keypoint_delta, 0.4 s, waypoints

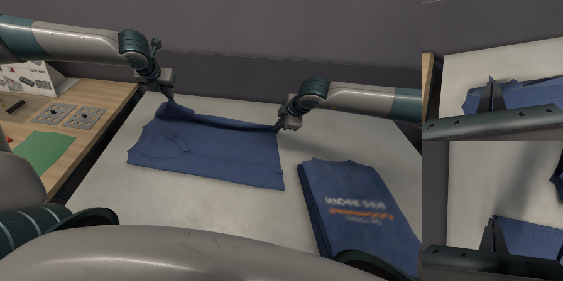R 312 497 440, 6 94 33, -16 34 -93, 4. L -184 391 530, 7 88 46, 99 1 -16, 5. Base. Camera 565, 0 81 59, 100 0 0

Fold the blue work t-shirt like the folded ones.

R513500507504502497504499505 L517501530510499498502499502 B483488522
